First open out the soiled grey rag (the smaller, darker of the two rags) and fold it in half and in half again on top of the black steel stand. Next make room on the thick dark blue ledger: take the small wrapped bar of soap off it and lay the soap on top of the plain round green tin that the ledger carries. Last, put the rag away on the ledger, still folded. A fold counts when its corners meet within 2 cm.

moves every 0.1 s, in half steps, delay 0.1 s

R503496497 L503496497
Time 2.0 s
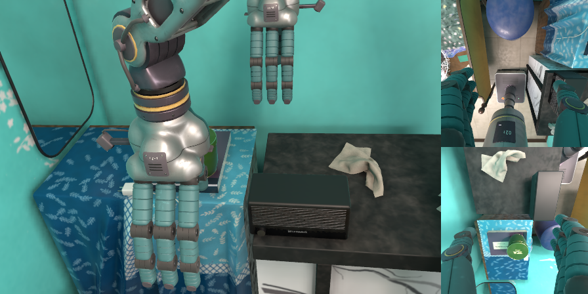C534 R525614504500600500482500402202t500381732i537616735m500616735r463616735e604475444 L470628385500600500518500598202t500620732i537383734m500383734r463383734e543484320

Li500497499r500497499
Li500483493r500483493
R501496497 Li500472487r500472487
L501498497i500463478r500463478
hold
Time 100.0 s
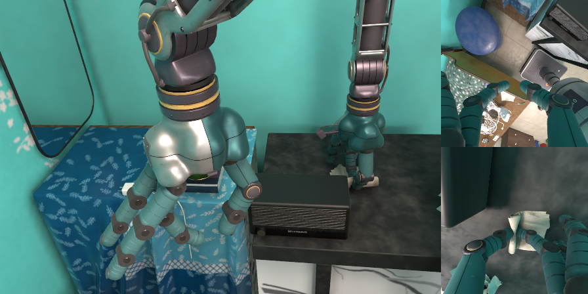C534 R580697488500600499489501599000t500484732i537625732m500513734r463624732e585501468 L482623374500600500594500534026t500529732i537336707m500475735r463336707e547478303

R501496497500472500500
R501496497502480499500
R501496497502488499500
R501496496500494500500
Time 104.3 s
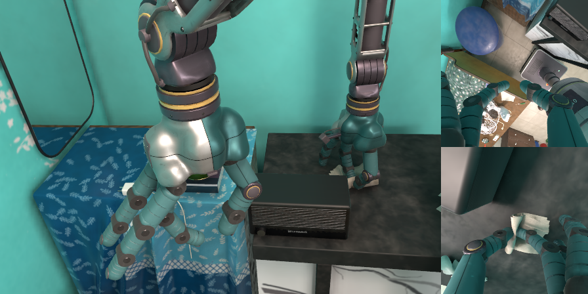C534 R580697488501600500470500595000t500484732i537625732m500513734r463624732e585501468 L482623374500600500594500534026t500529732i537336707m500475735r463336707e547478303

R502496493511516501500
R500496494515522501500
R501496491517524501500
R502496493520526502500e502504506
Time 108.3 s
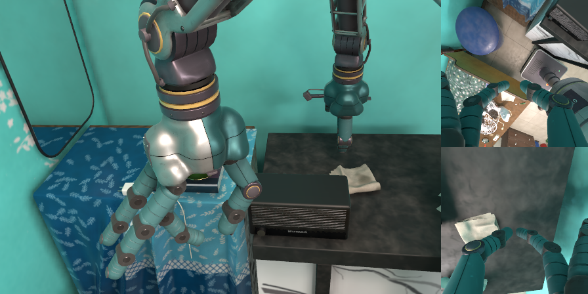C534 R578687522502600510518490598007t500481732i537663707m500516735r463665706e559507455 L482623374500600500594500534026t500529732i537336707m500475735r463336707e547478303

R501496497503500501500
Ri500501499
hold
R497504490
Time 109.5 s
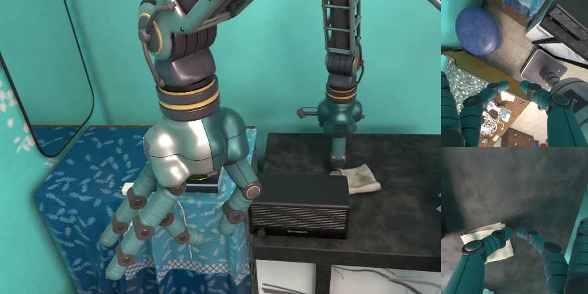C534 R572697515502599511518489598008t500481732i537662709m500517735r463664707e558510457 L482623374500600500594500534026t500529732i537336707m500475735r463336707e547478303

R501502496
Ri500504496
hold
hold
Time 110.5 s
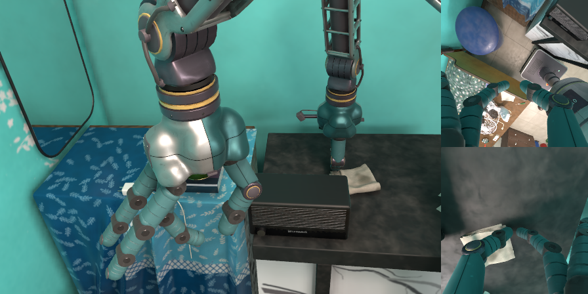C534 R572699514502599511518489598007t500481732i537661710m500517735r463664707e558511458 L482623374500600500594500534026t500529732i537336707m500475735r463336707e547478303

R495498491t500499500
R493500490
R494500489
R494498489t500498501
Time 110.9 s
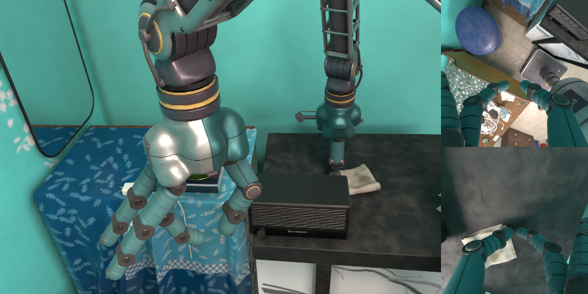C534 R570699513502599511518489598006t500482731i537661710m500517735r463664707e557511457 L482623374500600500594500534026t500529732i537336707m500475735r463336707e547478303

Rt500497501
R498498494
Rt500497501
Rt500497501
Rt500496501
R504490499
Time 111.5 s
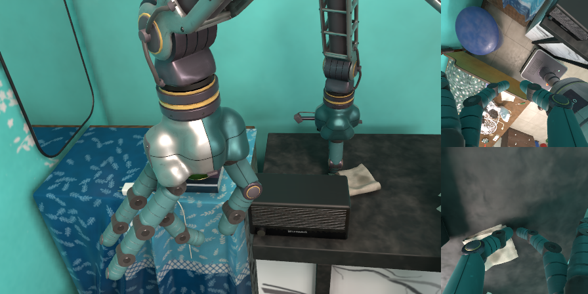C534 R569699512502599511518489598007t500482731i537661710m500517735r463664707e557511457 L482623374500600500594500534026t500529732i537336707m500475735r463336707e547478303

R506476498
R516468499t500499501
R533474498t500501500
R544486499t500502500
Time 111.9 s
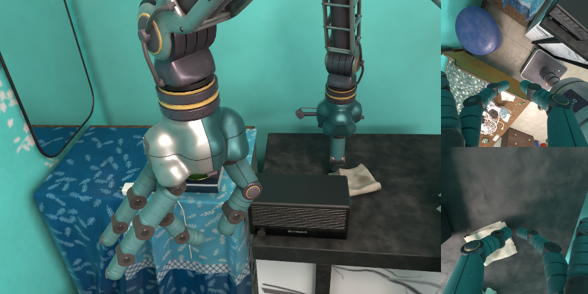C534 R571695512502599511517489598010t500478732i537661710m500517735r463664707e558508455 L482623374500600500594500534026t500529732i537336707m500475735r463336707e547478303

R546496498
R533498498
hold
hold
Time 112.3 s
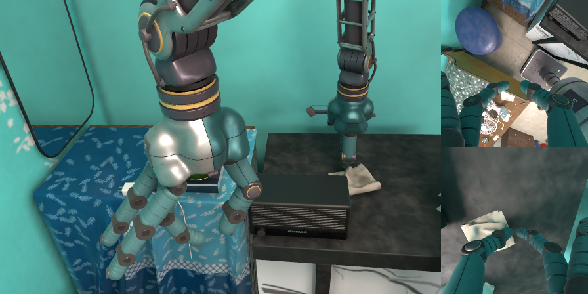C534 R579694512501599511517489598008t500480732i537661710m500517735r463664707e566505460 L482623374500600500594500534026t500529732i537336707m500475735r463336707e547478303

hold
R492500496
R484506497
R480510496
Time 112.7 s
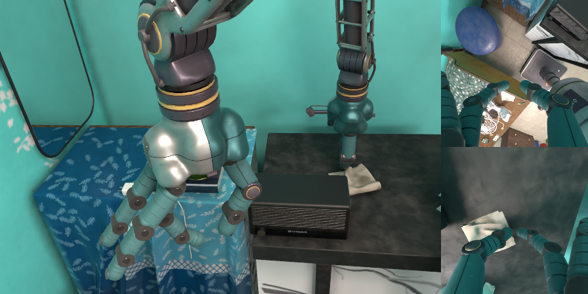C534 R577695512502599511518489598008t500480732i537661710m500517735r463664707e564506459 L482623374500600500594500534026t500529732i537336707m500475735r463336707e547478303

R480510496
R480506496
R482502495
R482500495
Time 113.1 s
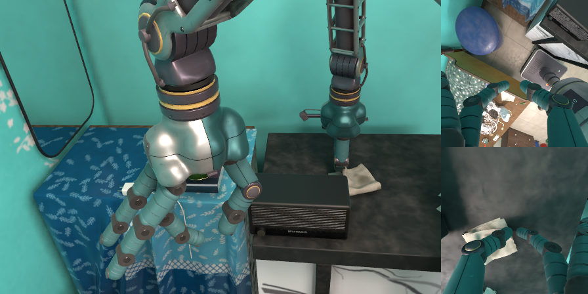C534 R573697511502599510518489598008t500480732i537661710m500517735r463664707e560509458 L482623374500600500594500534026t500529732i537336707m500475735r463336707e547478303

R482500495
R484498495
R486498496e475512487
R491496497e480510490
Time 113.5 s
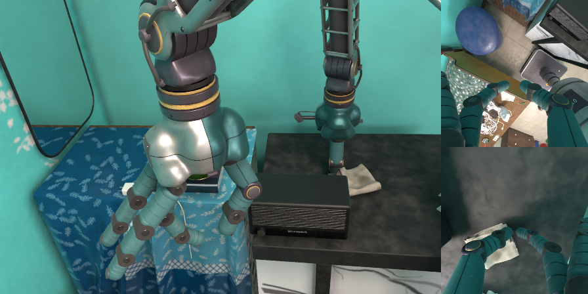C534 R569698511502599511518489598008t500480732i537661710m500517735r463664707e557510456 L482623374500600500594500534026t500529732i537336707m500475735r463336707e547478303

hold
hold
R504496499
hold
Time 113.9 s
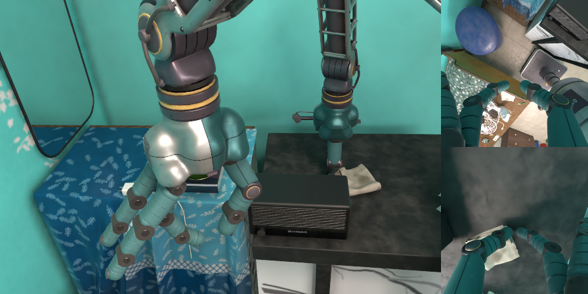C534 R568698511502599511518489598008t500480732i537661710m500517735r463664707e556510455 L482623374500600500594500534026t500529732i537336707m500475735r463336707e547478303

hold
R499476498
R497456497
R497450497500504500500
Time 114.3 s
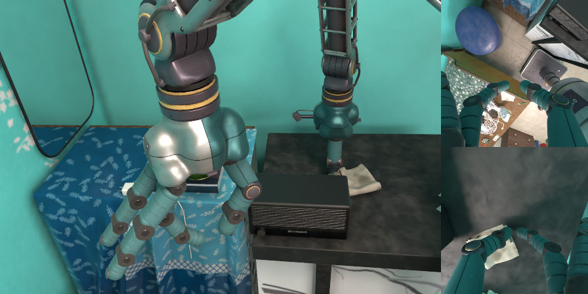C534 R568694511501599511518489598008t500480732i537661710m500517735r463664707e556507452 L482623375500600500594500534026t500529732i537336707m500475735r463336707e547478303

R503462495500512500500t500498500m500503500
R506478494498522501500t500497500
R509490495496530501500
R511496494496534501500
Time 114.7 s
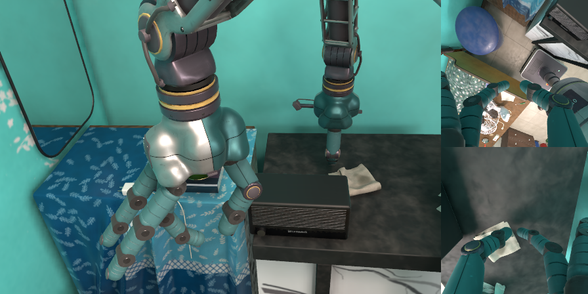C534 R568689510502600509532491594013t500478732i537661710m500519735r463664707e553506447 L482623374500600500594500534026t500529732i537336707m500475735r463336707e547478303

R512496492497536503500
R511496490499534503500e475518489
R514496491499534503500
R511496490499534503500
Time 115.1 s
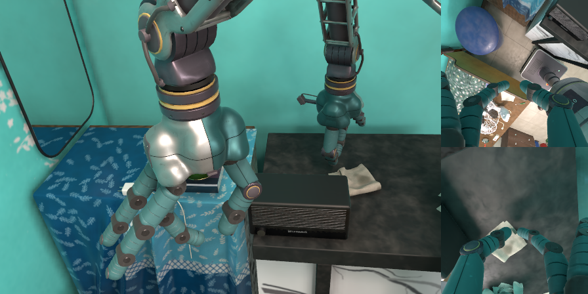C534 R571689509502600507555493583014t500477732i537661710m500520735r463664707e550508445 L482623374500600500594500534026t500529732i537336707m500475735r463336707e547478303

R512496492499534503500
R512496492496534501500
R514496491496534501500
R512496492497534503500
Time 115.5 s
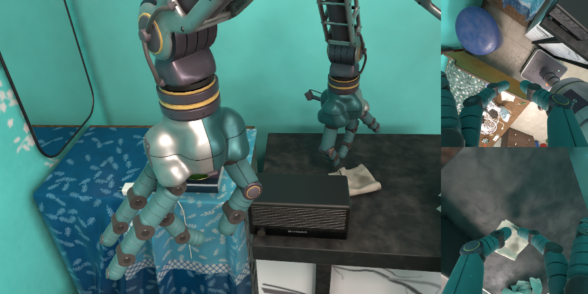C534 R572688508502600505573495568014t500477732i537661710m500520735r463664707e548510444 L482623374500600500594500534026t500529732i537336707m500475735r463336707e547478303

R512496492499532503500e489514499
R514496491499532503500e487516498
R514496491499534503500e487514500
R512496492497534503500e490512503
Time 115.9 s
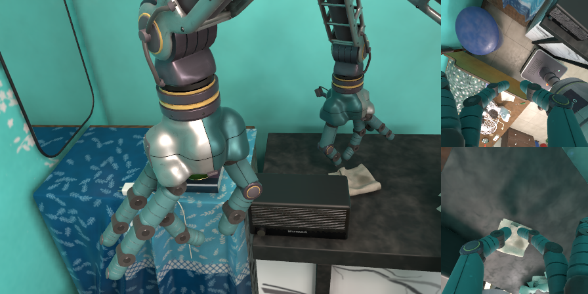C534 R575688506501600502589498545014t500477732i537661710m500520735r463664707e546512444 L482623374500600500594500534026t500529732i537336707m500475735r463336707e547478303

R512496492497534503500e492512502
R512496492499530503500
R511496494499526503500
R509496495499520503500
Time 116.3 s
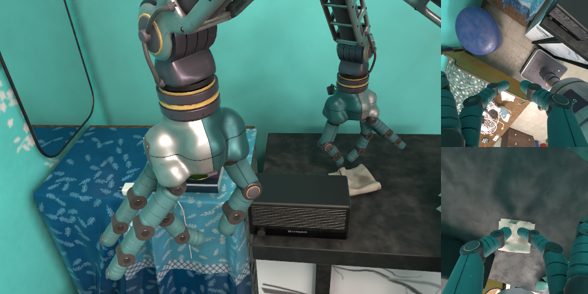C534 R577688505499600501597501523014t500477732i537661710m500520735r463664707e546513445 L482623374500600500594500534026t500529732i537336707m500475735r463336707e547478303

R507496496498512501500
R503496495500506500500
hold
hold
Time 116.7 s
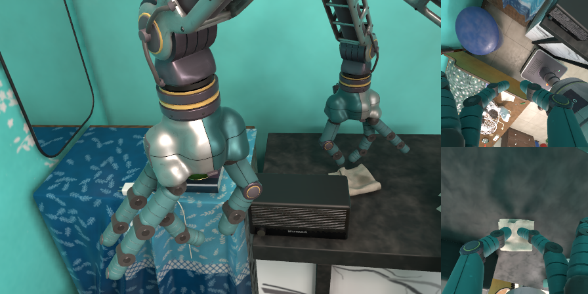C534 R578688505499600500599501517014t500477732i537661710m500520735r463664707e546513445 L482623374500600500594500534026t500529732i537336707m500475735r463336707e547478303

hold
R503516497t500497500m500503500
R503534497
R503538497
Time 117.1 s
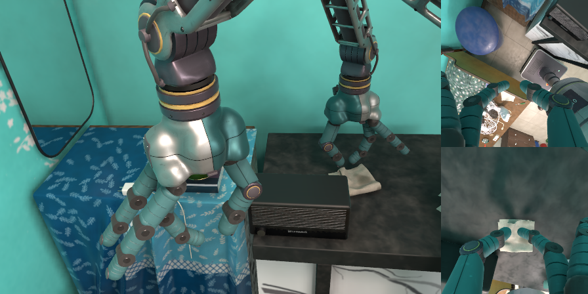C534 R578692504499600500599501517018t500476732i537661710m500521735r463664707e545516447 L482623374500600500594500534026t500529732i537336707m500475735r463336707e547478303

R501528497501500502500
R499522496e492524513
R501518496
R501508496
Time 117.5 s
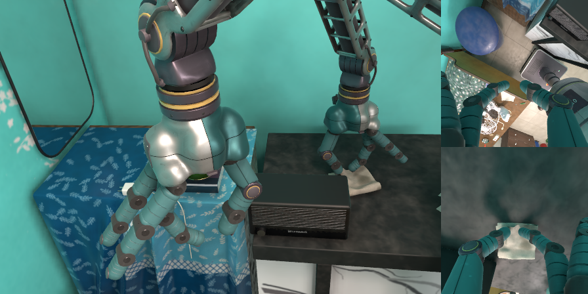C534 R577698504498600500598502517020t500475732i537661710m500522735r463664707e544520450 L482623374500600500594500534026t500529732i537336707m500475735r463336707e547478303

R501500497
Rm500501500
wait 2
Rm500501500
R501500497501500502500
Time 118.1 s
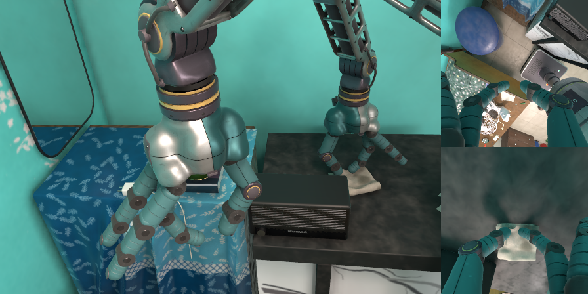C534 R577699504498600500599502517019t500475732i537661710m500522734r463664707e544520451 L482623374500600500594500534026t500529732i537336707m500475735r463336707e547478303

hold
Rt500497500m500503501
R499502498t500496500m500504501
R497500497t500495500m500505501
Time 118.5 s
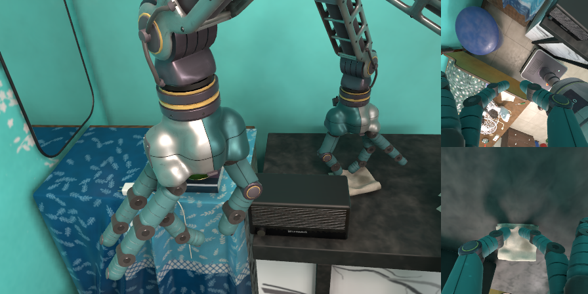C534 R577699504497600500598503517021t500474732i537661710m500523734r463664707e545520451 L482623374500600500594500534026t500529732i537336707m500475735r463336707e547478303

R495500497t500494500m500507501
R495502497t500494500m500507501
R497500497t500493500m500509501
R497500497t500493500m500510501
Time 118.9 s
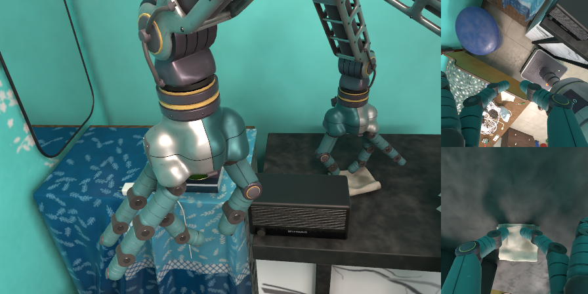C534 R576699504498600500599502517031t500468731i537661710m500527734r463664707e544520451 L482623374500600500594500534026t500529732i537336707m500475735r463336707e547478303

R495500497500500500500t500492500m500511501
R495500497t500492500m500512501
R496500495t500493500m500511502
R498502494t500497500i500503497m500506501
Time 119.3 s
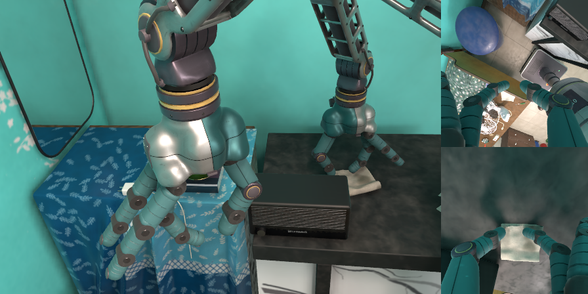C534 R575699504498600500599502517046t500461731i537661710m500535733r463664707e543521450 L482623374500600500594500534026t500529732i537336707m500475735r463336707e547478303

Rt500506499i500501499m500493499r500498502
Rt500513497i500497503m500483496r500493506
Rt500518496i500492506m500476494r500488510
R499498498i500489508r500489509
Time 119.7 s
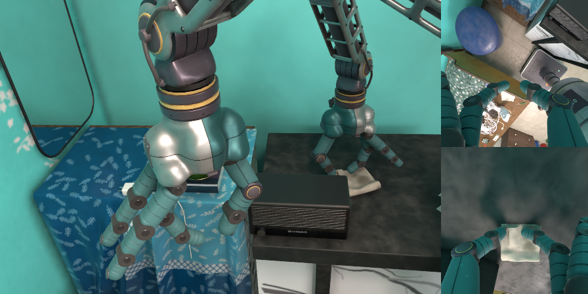C534 R575700504498600500599502517024t500469729i537656714m500521730r463658712e543521450 L482623374500600500594500534026t500529732i537336707m500475735r463336707e547478303

Rt500508499i500490508m500493499r500490508
Rt500502501i500489507m500501502r500490507
Rt500502501i500489507m500501502r500489507
Rt500502501m500499501r500492505
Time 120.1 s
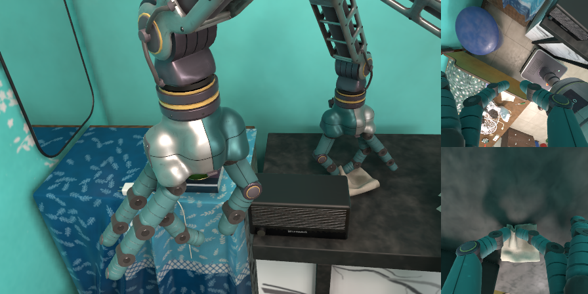C534 R574700504498600500599502517011t500476729i537641724m500516730r463644722e543521450 L482623374500600500594500534026t500529732i537336707m500475735r463336707e547478303

Ri500490505m500500501r500491505
R501494497t500499501i500491505m500503502r500491505
R503486497t500498502i500494503m500504503r500493503
R503478497i500499500m500505502r500499501
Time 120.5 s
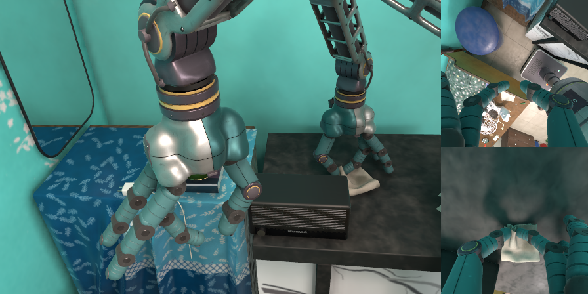C534 R574699504498600500599502517013t500476730i537632729m500517732r463634728e544520450 L482623374500600500594500534026t500529732i537336707m500475735r463336707e547478303

R501476497t500492502i500512493m500510502r500512493
R499476498t500485501i500522487m500518502r500521486
R501472497t500482501i500526482m500520502r500526481
R502468499i500518486m500514501
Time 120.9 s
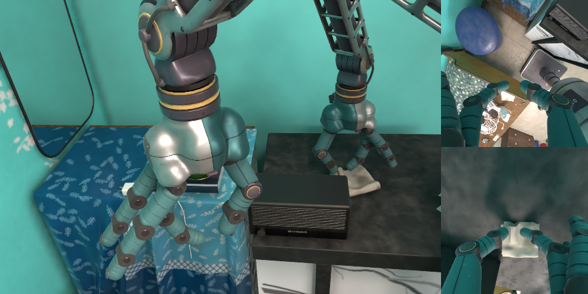C534 R574694504498600500599502517042t500464732i537653716m500534735r463653716e545516447 L482623374500600500594500534026t500529732i537336707m500475735r463336707e547478303

R501466497i500507494r500511491
R503472497i500505496
hold
R501494497i500506494
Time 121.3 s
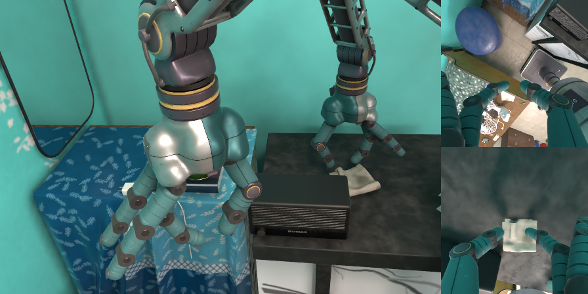C534 R575689504498600500599502517056t500457732i537658712m500541735r463664707e546513445 L482623374500600500594500534026t500529732i537336707m500475735r463336707e547478303

Ri500506494
Ri500506494
R504498501499500498500i500504496
R510506511502500493500
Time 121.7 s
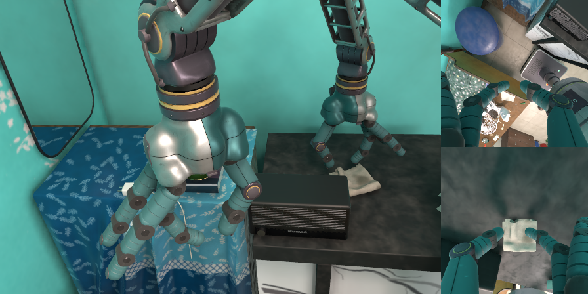C534 R575689504498600500599502517056t500457732i537657713m500541735r463664707e545513445 L482623374500600500594500534026t500529732i537336707m500475735r463336707e547478303

R515514520502500487500e456550489
R519520526503500484500i500509492e450560487
R516520522504500486500e456556489
R513518515503498491500
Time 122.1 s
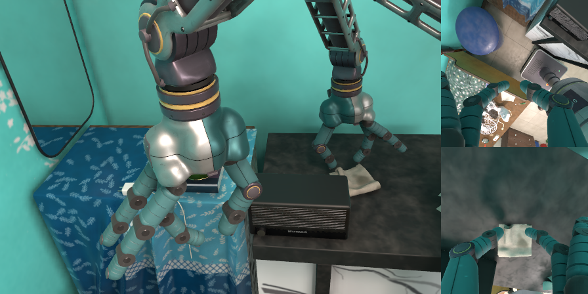C534 R578693509508600501598492517056t500457732i537659712m500541735r463664707e537523443 L482623374500600500594500534026t500529732i537336707m500475735r463336707e547478303

R508516506503498495500
R504516499i500506495
R501512496 L503496497
Ri500503497
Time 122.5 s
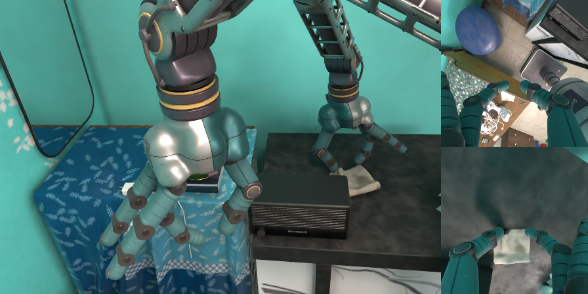C534 R579698510510599502598490518056t500457732i537664707m500541735r463664707e535527444 L482623374500600500594500534026t500529732i537336707m500475735r463336707e547478303

R501498497
hold
hold
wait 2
R501496497
